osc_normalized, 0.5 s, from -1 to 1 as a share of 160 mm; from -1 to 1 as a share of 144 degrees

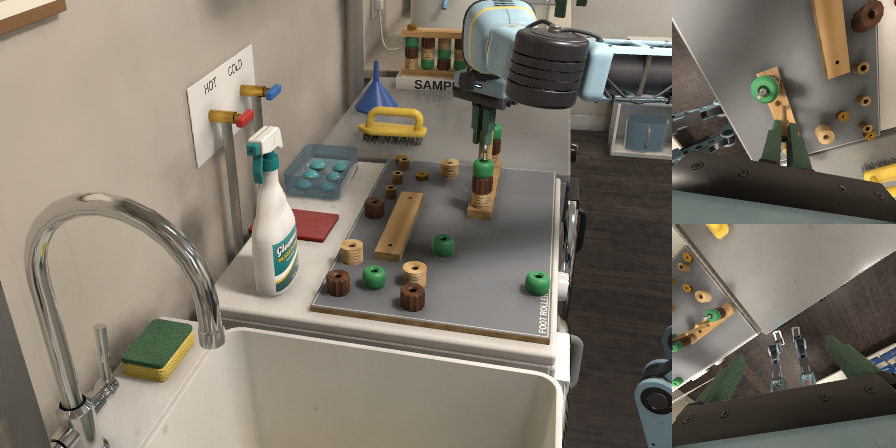R 428 -56 1174, 0 0 -100, 0 -100 0, 110. L 450 279 993, 0 0 -100, 98 -19 0, 9. Base. Camera -92 1441 1509, 53 -69 -48, -80 -59 -3

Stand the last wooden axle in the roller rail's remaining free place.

[0.000, 0.000, 0.000, 0.000, 0.000, 0.000, -1.00, -0.068, 0.018, -0.066, 0.000, -0.001, -0.002, 0.91, 0.000, 0.000, 0.000]
